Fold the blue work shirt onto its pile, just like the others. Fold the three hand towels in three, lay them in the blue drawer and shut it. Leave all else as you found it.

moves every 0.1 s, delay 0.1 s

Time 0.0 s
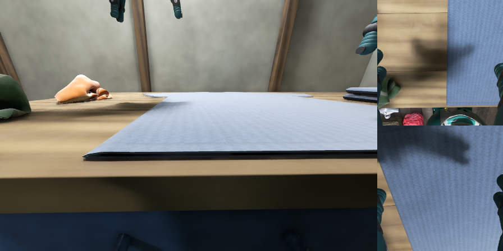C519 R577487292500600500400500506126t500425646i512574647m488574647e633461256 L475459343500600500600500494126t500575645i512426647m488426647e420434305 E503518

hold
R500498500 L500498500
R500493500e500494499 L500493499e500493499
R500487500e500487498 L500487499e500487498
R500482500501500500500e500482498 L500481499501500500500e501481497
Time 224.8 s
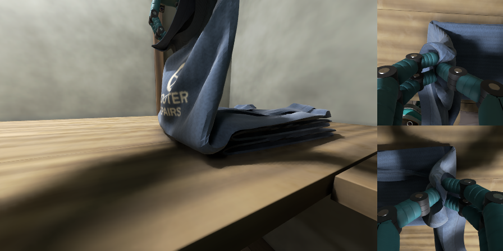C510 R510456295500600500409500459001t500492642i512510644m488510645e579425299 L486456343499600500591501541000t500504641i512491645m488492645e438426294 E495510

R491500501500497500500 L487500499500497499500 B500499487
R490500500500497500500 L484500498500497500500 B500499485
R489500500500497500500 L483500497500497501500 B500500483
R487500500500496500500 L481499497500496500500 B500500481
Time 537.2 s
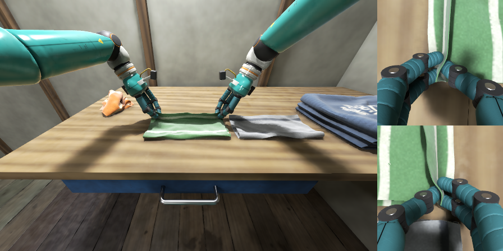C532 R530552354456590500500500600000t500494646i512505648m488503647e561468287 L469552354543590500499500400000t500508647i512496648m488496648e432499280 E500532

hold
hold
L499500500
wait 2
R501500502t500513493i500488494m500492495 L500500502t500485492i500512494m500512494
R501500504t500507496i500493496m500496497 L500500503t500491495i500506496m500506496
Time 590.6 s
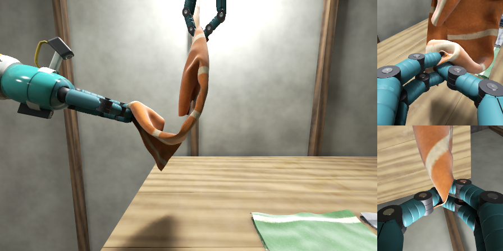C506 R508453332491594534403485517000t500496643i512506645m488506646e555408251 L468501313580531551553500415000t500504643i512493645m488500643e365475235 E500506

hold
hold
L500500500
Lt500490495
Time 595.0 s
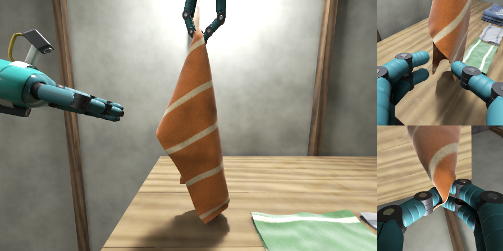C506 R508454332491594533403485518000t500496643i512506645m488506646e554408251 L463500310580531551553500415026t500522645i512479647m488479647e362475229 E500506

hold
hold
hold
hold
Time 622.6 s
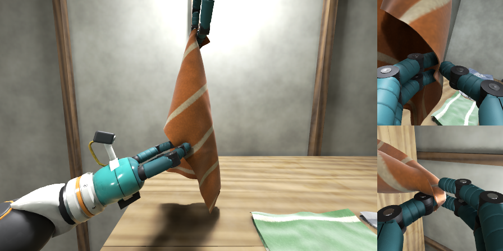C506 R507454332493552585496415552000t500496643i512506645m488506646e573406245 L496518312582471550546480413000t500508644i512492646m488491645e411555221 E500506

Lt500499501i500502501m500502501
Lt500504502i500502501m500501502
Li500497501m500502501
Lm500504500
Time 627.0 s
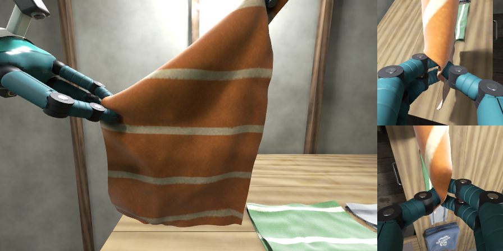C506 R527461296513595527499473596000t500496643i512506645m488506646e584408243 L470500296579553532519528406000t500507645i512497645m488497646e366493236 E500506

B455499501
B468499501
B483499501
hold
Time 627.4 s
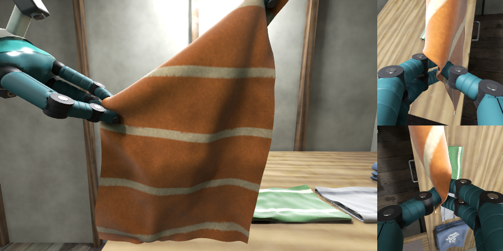C506 R527461296513595528499472596000t500496643i512506645m488506646e584409245 L470500296579553532519529406000t500507645i512497645m488497646e366493238 E500506

hold
hold
hold
hold
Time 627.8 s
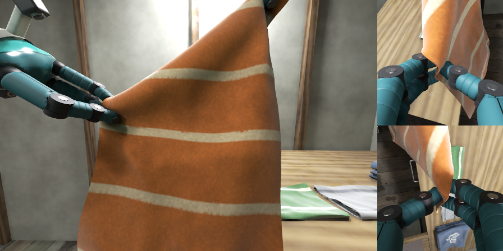C506 R527461296513595527499473596000t500496643i512506645m488506646e584409243 L470501296579553532519528406000t500507645i512497645m488497646e366493236 E500506

hold
hold
hold
hold
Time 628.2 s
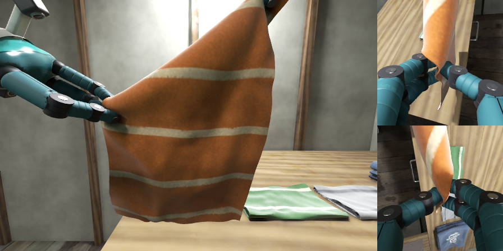C506 R527461296513595528499472596000t500496643i512506645m488506646e584409244 L470500296579553532519529406000t500507645i512497645m488497646e366493237 E500506

hold
E500510
E500535
E500566
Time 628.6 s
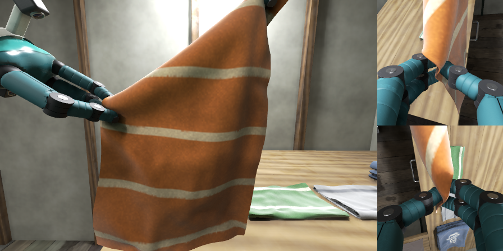C507 R527460296513595528499472596000t500496643i512506645m488506646e584408244 L470500296579553532519529406000t500507645i512497645m488497646e366493237 E500507

E500587
E500587
E500565
hold
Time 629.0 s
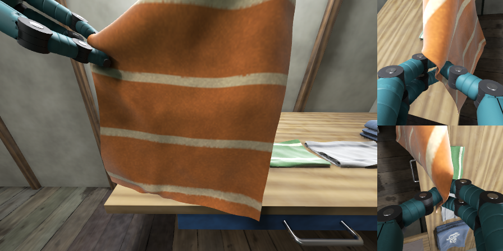C525 R527453296513595528499472596000t500496643i512506645m488506646e584401244 L470493296579553532519529406000t500507645i512497645m488497646e366485237 E500525

hold
hold
hold
hold
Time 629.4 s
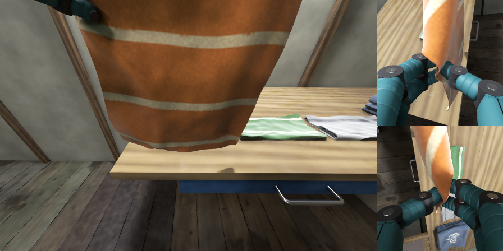C532 R527450297513595528499472596000t500496643i512506645m488506646e584398244 L470490297579553532519529406000t500507645i512497645m488497646e366482237 E500532

hold
hold
hold
hold
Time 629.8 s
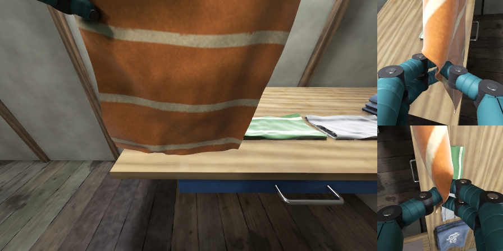C532 R527450297513595528499472596000t500496643i512506645m488506646e584398244 L470490297579553532519529406000t500507645i512497645m488497646e366482237 E500532

hold
hold
hold
hold
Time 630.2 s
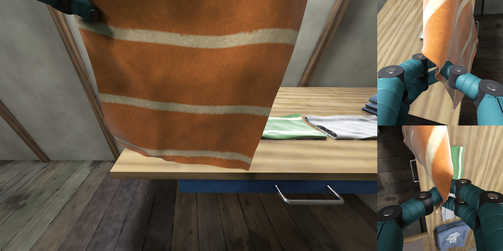C532 R527450297513595528499472596000t500496643i512506645m488506646e584398244 L470490297579553532519529406000t500507645i512497645m488497646e366482237 E500532

hold
hold
hold
hold
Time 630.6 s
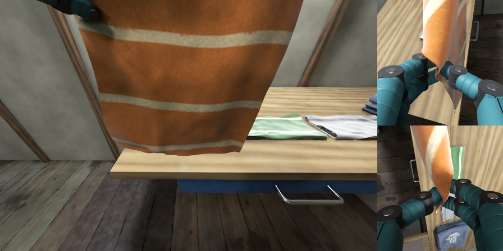C532 R527450297513595528499472596000t500496643i512506645m488506646e584398244 L470490297579553532519529406000t500507645i512497645m488497646e366482237 E500532

hold
hold
hold
hold
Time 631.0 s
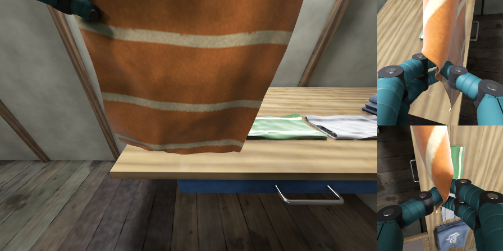C532 R527450297513595528499472596000t500496643i512506645m488506646e584398244 L470490297579553532519529406000t500507645i512497645m488497646e366482237 E500532

hold
hold
hold
hold
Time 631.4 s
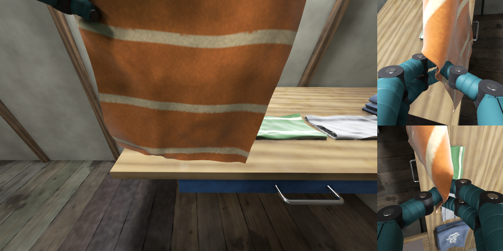C532 R527450297513595528499472596000t500496643i512506645m488506646e584398244 L470490297579553532519529406000t500507645i512497645m488497646e366482237 E500532

hold
hold
hold
hold
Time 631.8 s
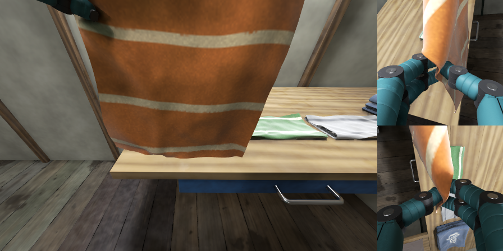C532 R527450297513595528499472596000t500496643i512506645m488506646e584398244 L470490297579553532519529406000t500507645i512497645m488497646e366482237 E500532

hold
hold
hold
hold
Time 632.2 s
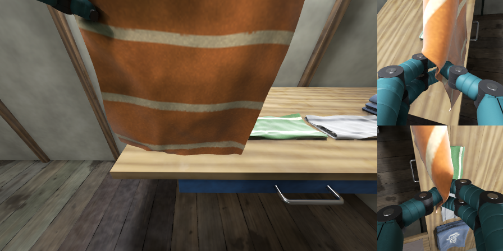C532 R527450297513595528499472596000t500496643i512506645m488506646e584398244 L470490297579553532519529406000t500507645i512497645m488497646e366482237 E500532

hold
hold
hold
hold
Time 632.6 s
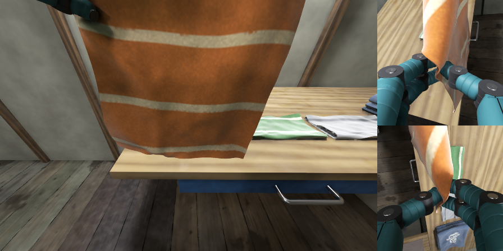C532 R527450297513595528499472596000t500496643i512506645m488506646e584398244 L470490297579553532519529406000t500507645i512497645m488497646e366482237 E500532

hold
hold
hold
hold
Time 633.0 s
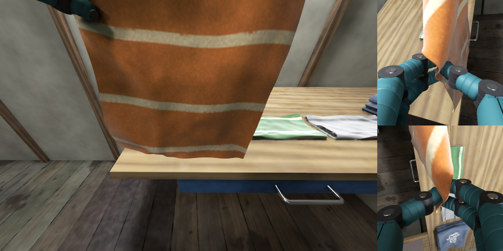C532 R527450297513595528499472596000t500496643i512506645m488506646e584398244 L470490297579553532519529406000t500507645i512497645m488497646e366482237 E500532

hold
hold
hold
R500499495 L501501495
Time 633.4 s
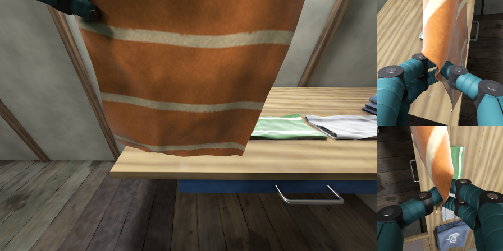C532 R527450297513595528499472596000t500496643i512506645m488506646e584398244 L470490297579553532519529406000t500507645i512497645m488497646e366482237 E500532

R500498489 L503502489
R500500484499501500500 L504505484501500500500
R499503482498501500500 L504508482501501500500
R499505484497501500500 L504512484500501500500
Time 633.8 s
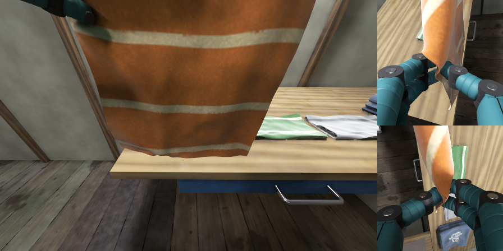C532 R527450292513595527500473596000t500496643i512506645m488506646e585397243 L471491292579553532519530406000t500507645i512497645m488497646e365482235 E500532

R500506485497501500500 L504514486
R501510486496500500500e506506505 L504516488499500500500
R500514486496500500500e506507507 L504517488498500500500
R500517488496500500500 L503519490498500500500
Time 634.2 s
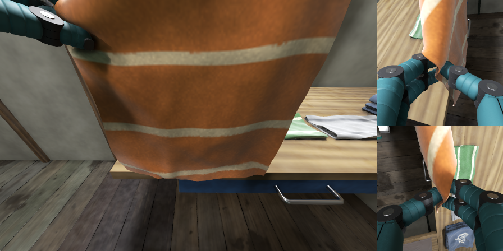C532 R527454285513597522500478598000t500496643i512506645m488506646e587398243 L473498286579553531518528406000t500507645i512497645m488497646e364483232 E500532

R500517491497500500500 L502520493498500500500
R500521496497500500500 L501523496
R500522500497500500500 L501523500499500501500
R500522502497500500500 L501524504499500501500
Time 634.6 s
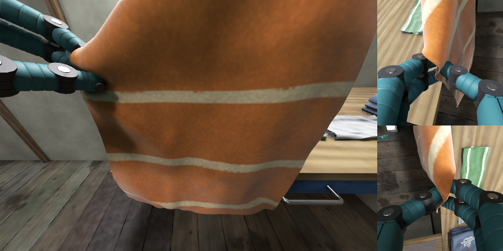C532 R527462282514598517500482598000t500496643i512506645m488506646e589400245 L474507283579554530518526405000t500507645i512497645m488497646e364488229 E500532

R500521504498500500500 L501523506499500500500
R500514505499500500500 L500516507499500500500
R499507507 L500508508
R500503512 L500502512
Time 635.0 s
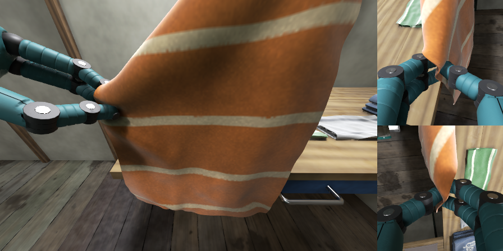C532 R527470283514598515501485599000t500496643i512506645m488506646e588403249 L474515286579554529518525405000t500507645i512497645m488497646e365494229 E500532

R501502518501500500500 L500501515
R501500522e495502505 L500500518
R500499524501500500500 L500500520501500500500
R500500525 L499500521
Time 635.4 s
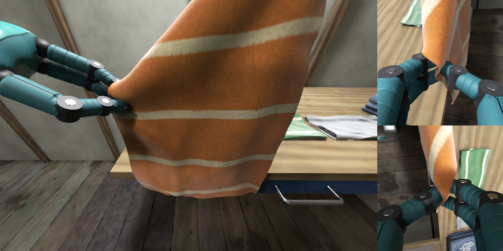C532 R527471291514598516501484599000t500496643i512506645m488506646e587405251 L474516293579554529518525405000t500507645i512497645m488497646e367496232 E500532

R500502526501500500500 L499502520
R500501525502500500500 L500501520501500500500
R500501522503500500500 L500501519502500500500
R500502521 L500502517
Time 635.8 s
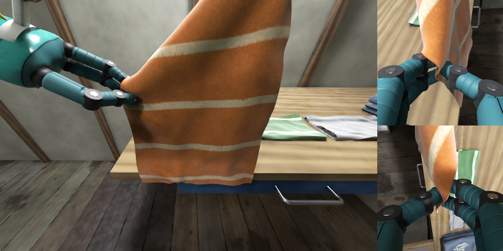C532 R527471303514598517501482598000t500496643i512506645m488506646e584407256 L474517302579554530518526405000t500507645i512497645m488497646e371498237 E500532

R500504521502500500500 L500504515502499500500
R500506521503500500500e494503506 L500506515503499500500
R500507521503500500500e495503505 L499507515503500500500
R500508520503500500500e495505507 L500507515502500500500
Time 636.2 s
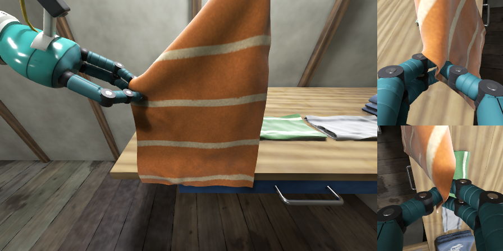C532 R527473312514597521501479598000t500496643i512506645m488506646e582409259 L474519309579553532518529406000t500507645i512497645m488497646e373500240 E500532

R500509519503500500500e496506507 L500508515503500500500
R500510519e496507508 L500511514503500500500
R500510517503500501500 L500510514503500500500
R500513516503500500500 L500512513503500500500
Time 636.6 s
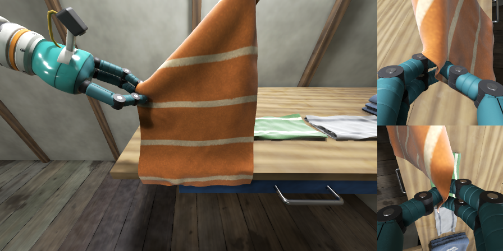C532 R527477321514596524501476597000t500496643i512506645m488506646e579411263 L474522315579551534518533407000t500507645i512497645m488497646e376503243 E500532

R500513515503500500500 L500513513503500500500
R500515515503500500500 L499516513503499500500
R500516515503500500500 L499517513503499500500
R500516515 L499517512503500501500
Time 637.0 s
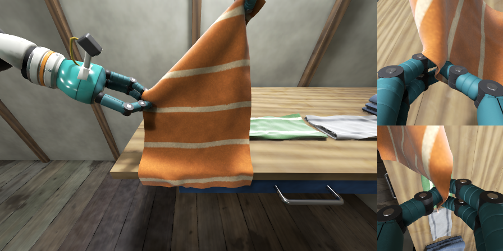C532 R527483327514595528501472596000t500496643i512506645m488506646e578415266 L474529321579550536518537409000t500507645i512497645m488497646e379507244 E500532

R500515514502499501500 L500516512503500500500
R500516514503499501500 L500515513503500500500
R500516513503500500500e494506506 L500516512503500500500
R500517513503500500500 L500515512503500500500
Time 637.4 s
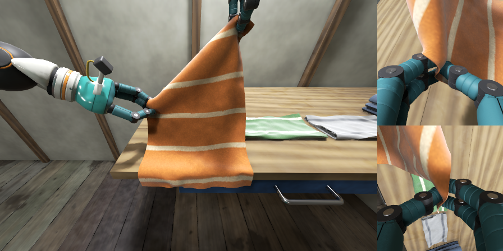C532 R527490334513594531500468595000t500496643i512506645m488506646e577419269 L474535327579548538518541411000t500507645i512497645m488497646e382511245 E500532

R500516513 L500515511503499500500
R500513510502500500500 L501512509503499500500
R500509507 L500508506502500501500
R500504503 L500504502
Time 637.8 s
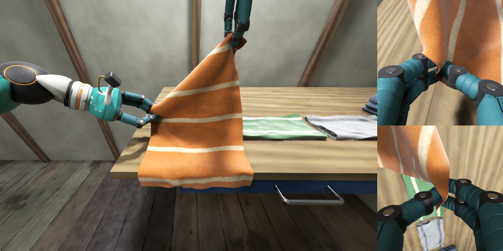C532 R527497339513593534500466594000t500496643i512506645m488506646e575423272 L474541331579546541518545413000t500507645i512497645m488497646e386515246 E500532

L500501500
hold
hold
hold
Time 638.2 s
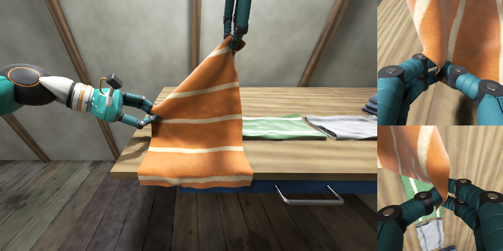C532 R527497339513593534500465594000t500496643i512506645m488506646e574423273 L474542331579547541518545413000t500507645i512497645m488497646e387516246 E500532

hold
R500501500 L500501500
R500503500 L500502500
R500503501 L500503500
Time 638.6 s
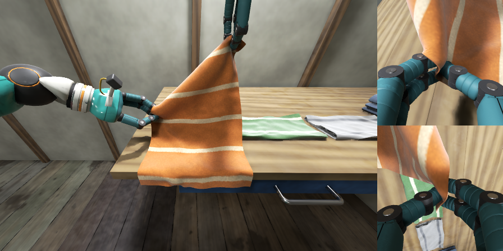C532 R527498339513593534500465594000t500496643i512506645m488506646e574423273 L474542332579547541518545413000t500507645i512497645m488497646e387516246 E500532

R500502501
hold
hold
hold
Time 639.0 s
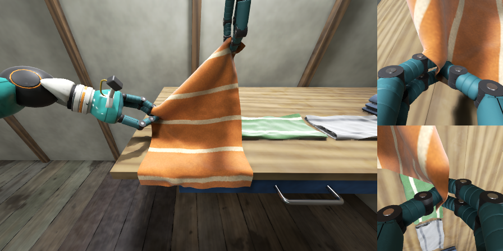C532 R527499340513593534500465594000t500496643i512506645m488506646e574424273 L474543331579547541518545413000t500507645i512497645m488497646e387516246 E500532

hold
hold
hold
hold
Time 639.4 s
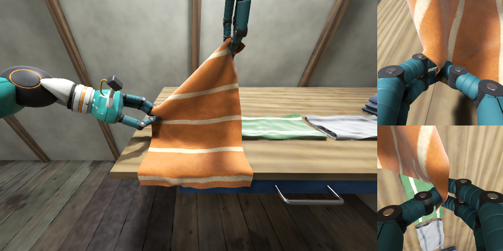C532 R527499340513593534500465594000t500496643i512506645m488506646e574424273 L474543332579547541518545413000t500507645i512497645m488497646e387516246 E500532

hold
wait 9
R500504503501500500500 L499501501
R500510506502500500500 L499502502
R500515509503500500500 L500504502
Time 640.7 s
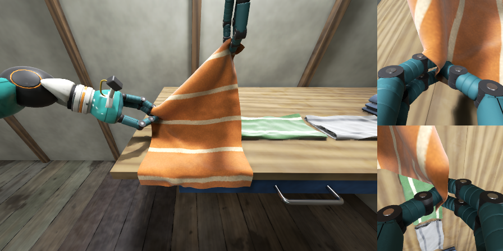C532 R527500341513593535501464593000t500496643i512506645m488506646e574424273 L474543332579547541518545413000t500507645i512497645m488497646e387516246 E500532

R499518512504500500500 L500505502
R499519513504500500500 L500505502
R500519513504500500500e494509506 L499505503
R500518513504500500500e494508505 L499504503
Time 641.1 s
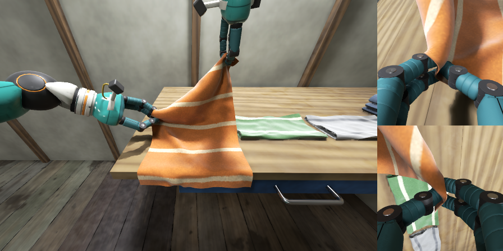C532 R527508346513591540501459591000t500496643i512506645m488506646e573429276 L474545333579547541518545413000t500507645i512497645m488497646e388517246 E500532

R500519513504499501500e495510506 L500503502
R500518514504499501500 L500503502
R500518514505500501500 L500504502
R500519514505500501500 L500504502
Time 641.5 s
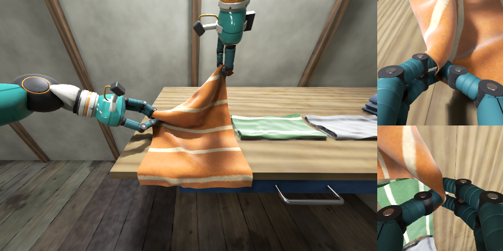C532 R527516352512588546500454589000t500496643i512506645m488506646e570433279 L474547334579547541518545413000t500507645i512497645m488497646e389517246 E500532

R501518514505499501500 L500503502
R501518514505499501500 L500503502
R500518515506499501500 L500503502
R500518515506499501500 L500503502
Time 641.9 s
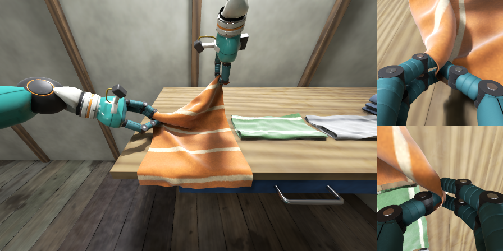C532 R527524358511585552500448585000t500496643i512506645m488506646e569439281 L474548335579547541518546413000t500507645i512497645m488497646e390518247 E500532

R500518515505499501500 L500503502
R500517516505500501500
R500517515505500501500e492515504 L500502502
R500517515505499501500e492515504 L500502503
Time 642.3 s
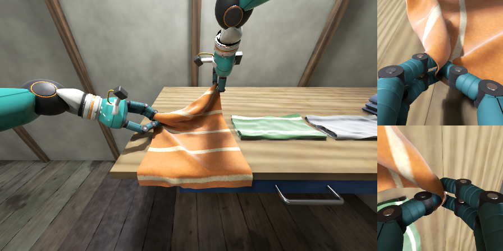C532 R527532365509581559501441581000t500496643i512506645m488506646e566446284 L474549335579547541518545413000t500507645i512497645m488497646e390519247 E500532

R499517516506499501500 L500502503
R500518515505499501500 L500502503
R500517516505499501500 L500501503
R501517516506499501500 L500501503
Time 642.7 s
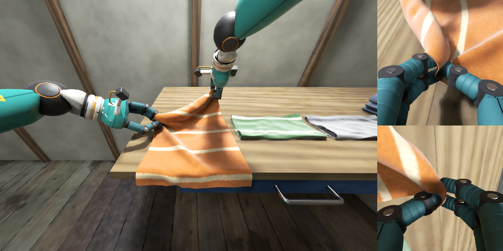C532 R527539372507576565500435576000t500496643i512506645m488506646e563454285 L474550337579547540518545413000t500507645i512497645m488497646e391519248 E500532

R500517515506499501500 L500502503
R500513513504499501500 L500501503
R500509509503499500500 L500500502
R500503505502500500500
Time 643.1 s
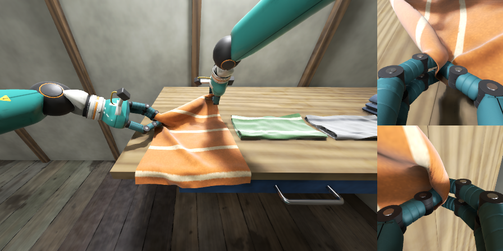C532 R527546379505572570500430572000t500496643i512506645m488506646e561463286 L474551338579547541518545413000t500507645i512497645m488497646e392519249 E500532

R500501501
hold
hold
hold
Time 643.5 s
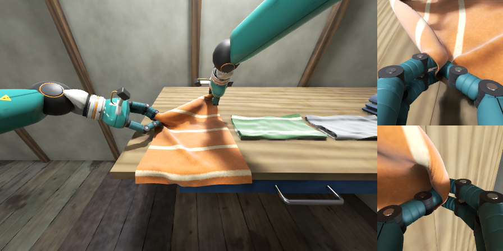C532 R527546379505571571500429571000t500496643i512506645m488506646e560465286 L474551338579547541518545413000t500507645i512497645m488497646e393519249 E500532

hold
hold
R500501500
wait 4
R500500502 L500500502498500499500
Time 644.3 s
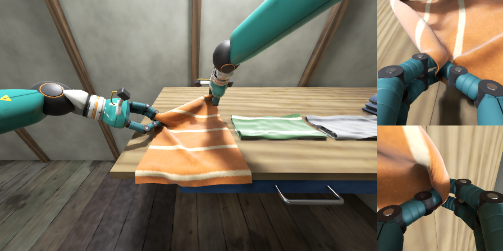C532 R527546379505571571500429571000t500496643i512506645m488506646e560465286 L474551338579547541518545413000t500507645i512497645m488497646e393519249 E500532

R500500503 L500500503496500499500
R500501503 L500500504495501500500
R500500503 L500501503495501500500
R500500503
